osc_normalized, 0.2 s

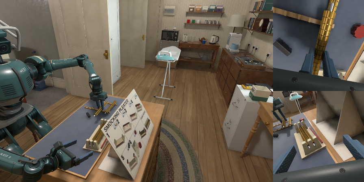R 663 -159 958, 27 92 -28, 96 -29 0, 110. L 540 225 922, 10 1 -100, 99 3 10, 20. Base. Camera 1064 -587 1534, -27 85 -45, 95 32 2

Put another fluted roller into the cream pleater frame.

[0.000, 0.000, 0.000, 0.000, 0.000, 0.000, -1.00, 0.045, -0.111, 0.022, 0.002, -0.022, 0.016, 1.00, 0.000, 0.000, 0.000]
